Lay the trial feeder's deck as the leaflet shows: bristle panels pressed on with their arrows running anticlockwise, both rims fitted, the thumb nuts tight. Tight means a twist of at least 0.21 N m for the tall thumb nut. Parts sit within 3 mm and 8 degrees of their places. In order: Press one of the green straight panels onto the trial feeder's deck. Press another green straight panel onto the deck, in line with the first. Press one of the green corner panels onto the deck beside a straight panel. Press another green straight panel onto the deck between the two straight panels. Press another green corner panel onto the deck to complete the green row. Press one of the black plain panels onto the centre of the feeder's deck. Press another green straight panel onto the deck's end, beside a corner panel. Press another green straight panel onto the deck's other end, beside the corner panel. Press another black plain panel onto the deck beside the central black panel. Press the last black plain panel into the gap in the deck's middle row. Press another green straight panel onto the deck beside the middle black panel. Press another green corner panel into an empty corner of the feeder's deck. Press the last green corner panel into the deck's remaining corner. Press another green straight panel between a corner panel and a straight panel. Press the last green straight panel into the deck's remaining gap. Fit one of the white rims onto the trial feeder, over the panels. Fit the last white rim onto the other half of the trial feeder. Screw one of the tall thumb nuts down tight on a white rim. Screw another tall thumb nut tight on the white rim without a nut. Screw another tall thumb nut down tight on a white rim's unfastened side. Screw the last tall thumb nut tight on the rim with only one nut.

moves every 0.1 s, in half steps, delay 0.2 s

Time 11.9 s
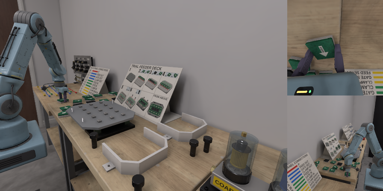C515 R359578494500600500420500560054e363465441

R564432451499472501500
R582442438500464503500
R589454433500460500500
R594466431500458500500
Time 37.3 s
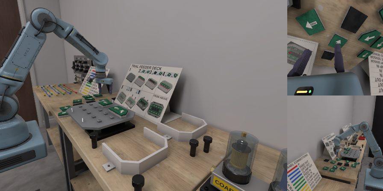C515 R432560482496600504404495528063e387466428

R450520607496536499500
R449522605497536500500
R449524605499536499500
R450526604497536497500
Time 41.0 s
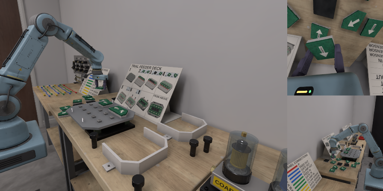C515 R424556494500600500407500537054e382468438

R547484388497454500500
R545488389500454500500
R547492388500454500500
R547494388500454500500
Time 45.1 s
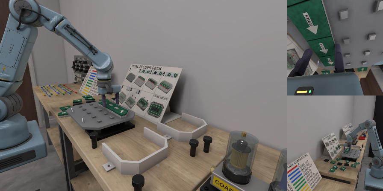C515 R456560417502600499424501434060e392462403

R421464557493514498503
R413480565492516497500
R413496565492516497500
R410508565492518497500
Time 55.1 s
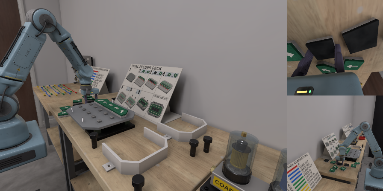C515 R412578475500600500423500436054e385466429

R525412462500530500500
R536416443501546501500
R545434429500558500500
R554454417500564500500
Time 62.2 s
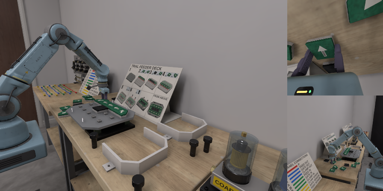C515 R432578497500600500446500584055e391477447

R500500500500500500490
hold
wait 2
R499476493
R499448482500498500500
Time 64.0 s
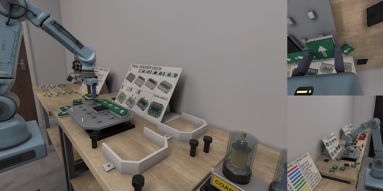C515 R429555441500600500435500576054e372457409

hold
hold
R500504500
R500510500
R500516500
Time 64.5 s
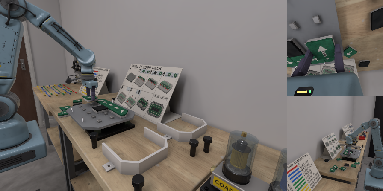C515 R429557439500600499435500576054e372457409

R500520500
R500522500
R500524500
R500528500499500499500
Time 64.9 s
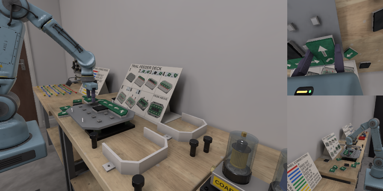C515 R429560439500600499434500576054e374457410

R500532500
R501528499
R501524499
R500510500
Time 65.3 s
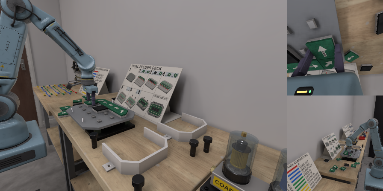C515 R429564439501600499435502576054e376458412

R500496500
R500492500
hold
hold
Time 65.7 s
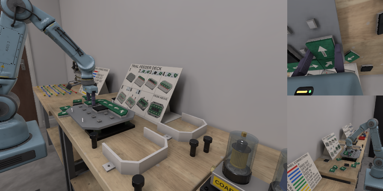C515 R429564439501600498435502576054e375458411

R500492500503500503510
R500492500503500503506
R501494499501500501500
R501498499
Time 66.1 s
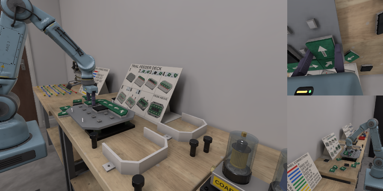C515 R429564439501600499435501576057e376458411

hold
R500494500
R500488500
R500470500
R496456507
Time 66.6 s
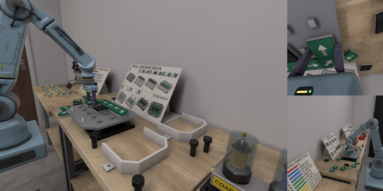C515 R429563439500600499435501576060e375458411

R468462539500504500500
R441480574500506500503
R429494591500510500500
R428504592500512500500
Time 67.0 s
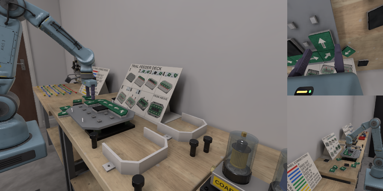C515 R426555442500600499436501576060e370456409

R428514595500516500500
R428518595500518500500
R431524592500518500500
R434532592501518501500
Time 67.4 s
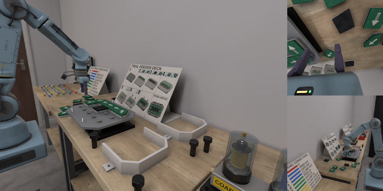C515 R410556463501600499443501582063e367457414

R437542590501518501500
R441550583500518500500
R458550557500514500500
R478544532501508501500
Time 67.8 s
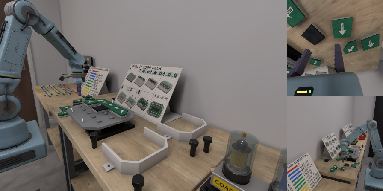C515 R393564486500600499457501590063e369462431

R493526513
hold
R500498497501500499500
hold
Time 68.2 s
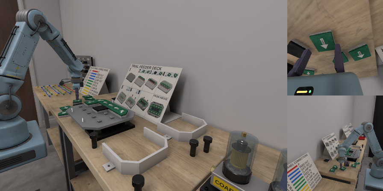C515 R389572492499600499462500592063e370464437

R500500500
R501504501
R501518499500502500500
R500532497
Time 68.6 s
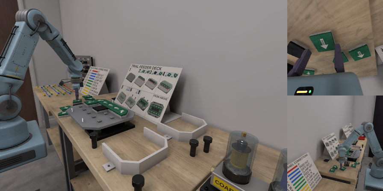C515 R389571492500600500462500592063e369464437

R501532499
R500524500
R500514500
R500504500500500500460
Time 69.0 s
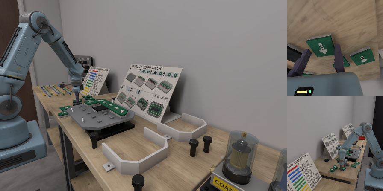C515 R389577492500600500463500593063e371466441

R500500497500500500460
R500500497500500500460
R501500499500500500460
R500500500500500500490
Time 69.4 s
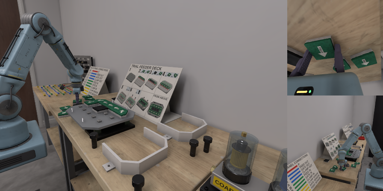C515 R389579492500600500463500593055e371467441

R500500500500500500490
R500500500500500500490
hold
hold
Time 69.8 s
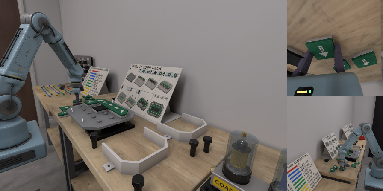C515 R389579491500600500463500593054e371467441

hold
R504478496
R512452486
R530432462500496500500
R549426438499494501500
R562434423499492501500
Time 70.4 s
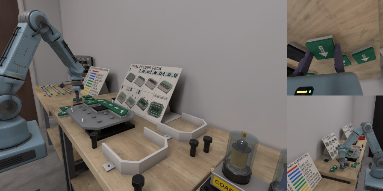C515 R390573490500600500463500593054e370464437

R568446415500490500500
R572458410500492500500
R573464409500492500500
R575470408499490499500
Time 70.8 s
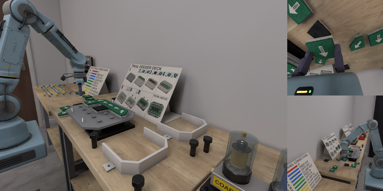C515 R403559474500600500457500590054e368458420

R576474406499490499500
R576478406500490500500
R579480404500490500500
R575484405499490499500
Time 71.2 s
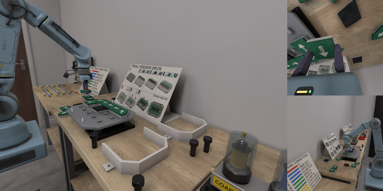C515 R419552454500600500451500587054e368456410

R578488405499490499500
R578492405500492500500
R578496405500492500500
R576500406499490499500
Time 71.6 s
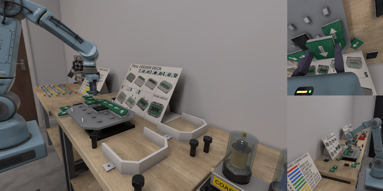C515 R437548432500600499444501583054e372456406

R578506405499490499500
R576518406500490500500
R571528412500492500500
R552538436499494499500
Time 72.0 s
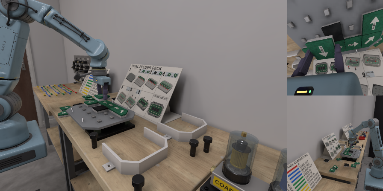C515 R454548411500600499438501579054e382459404

R529538464
R512524486
hold
R499500501
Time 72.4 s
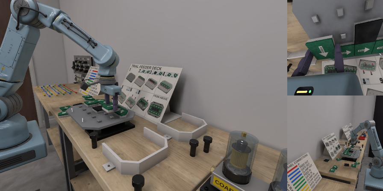C515 R465556397500600499434501576054e395464402

hold
hold
R499506501500498500500
R499514501
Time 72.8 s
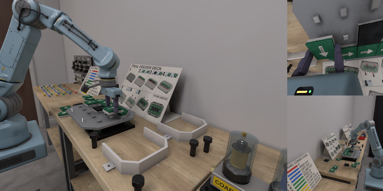C515 R466557396501600499435502576054e396464402

R500520500
R500520500
R500522500
R500524500
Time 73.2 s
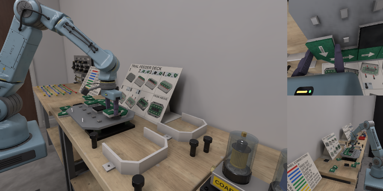C515 R466560396501600499434501575054e397465402

R500528500
R499532501
R499528501
R499524501
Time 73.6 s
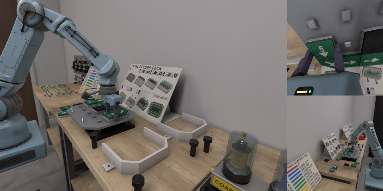C515 R466564396501600498434502575054e399466402

R500510503
R500496503
R500492503
hold
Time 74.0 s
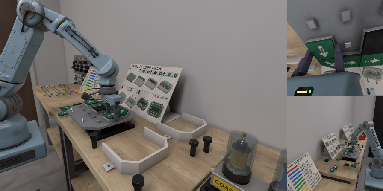C515 R466564396502600498434503575054e399466403

hold
R500492503503500503510
R500492503503500503506
R500494500
hold
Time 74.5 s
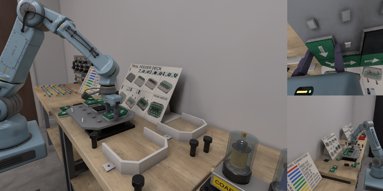C515 R466564396501600498434502575055e399466403

R500498500
R499494501
R496480507500496500500
R490464515500492500500
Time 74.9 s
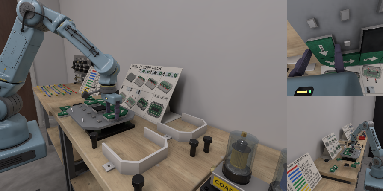C515 R466563396500600499434501575060e399466402

R477454536500480500500
R458450569500462500500
R445456593500448500503
R443470600501446501500
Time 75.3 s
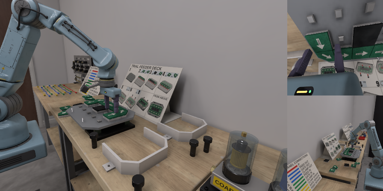C515 R463556400501600499429501570060e393463403

R446484605500444503500
R446492608501442501500
R450500612501442501500
R457504611500446500500
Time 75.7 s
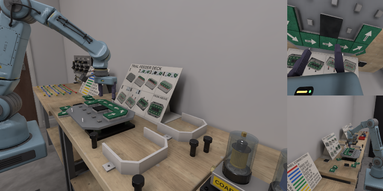C515 R451549422501600499407501536063e382459405

R462512615501446501500
R466518617501446501500
R477524617501450501500
R484530619501452501500
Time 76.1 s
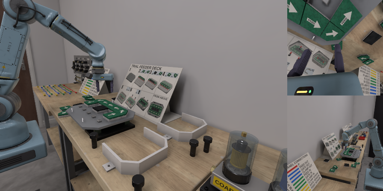C515 R441550447500600499400500493063e380459411

R496538616500456500500
R511544615501460499500
R527552611503468500500
R541556600501478501500
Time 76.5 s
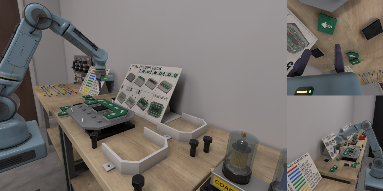C515 R437556473500600499410500457063e388465423

R547554583500486500500
R544544557501492499500
R531526529
R515512510
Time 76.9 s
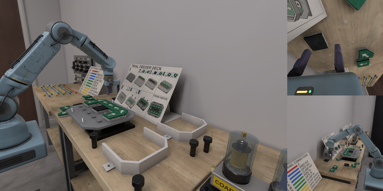C515 R444568495499600499420499441063e401478438

hold
hold
hold
hold
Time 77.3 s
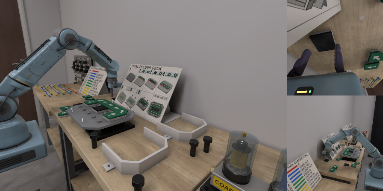C515 R448571499500600500420500440063e405482442

R501514499
R501530499
R501532499499502501500
R500522500
R500512500
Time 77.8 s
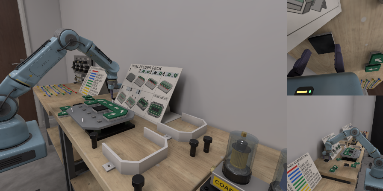C515 R448574499500600500420500440063e405484442

R500504500500500500460
R501500501500500500460
R503500503500500500460
R501500501500500500490
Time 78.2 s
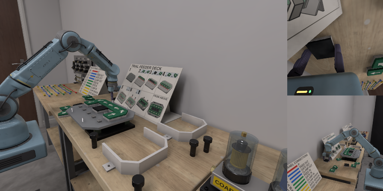C515 R449577499500600500420499440061e406485443

R500500500500500500490
R500500500500500500490
hold
hold
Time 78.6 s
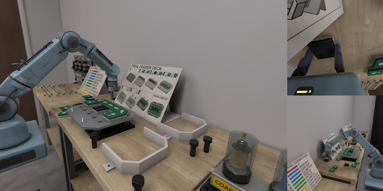C515 R449577499500600500420499440054e407485444

hold
R500476500
R496450496
R472436466
R449436433
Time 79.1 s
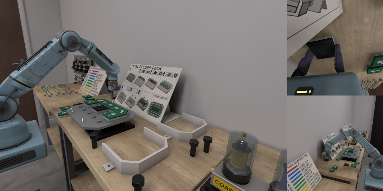C515 R449574499500600500420499440054e406485443

R443436410500498500500
R453444400500498500500
R470454392
R482458384499498501500
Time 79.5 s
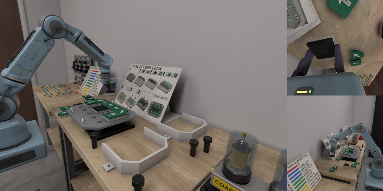C515 R438559481500600500420500440054e392468427

R495466380499498501500
R505472378
R514478377500498500500
R522484379499496499500
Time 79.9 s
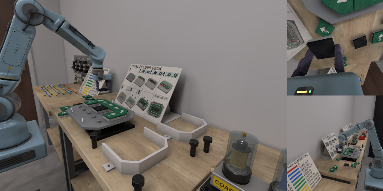C515 R436552458500600500421500439054e384461415

R530488379
R536494382499498501500
R541500382500498500500
R544508385499498499500
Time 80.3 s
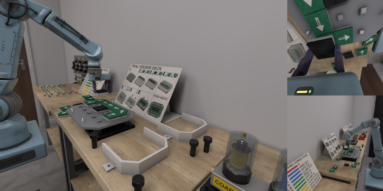C515 R441549432501600499422500437054e377457404

R547516388499496499500
R550524393
R536530423
R523532452
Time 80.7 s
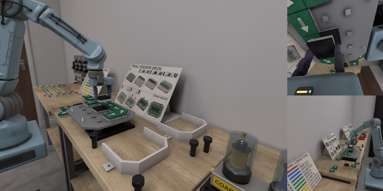C515 R451551406501600499423500436054e380458398

R512520480499498499500
R503508494
hold
hold
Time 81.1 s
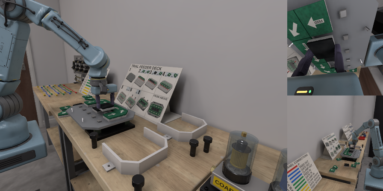C515 R456556397501600498424500435054e387460395

R500504500
R499508499500500503500
R499514499
R500518500
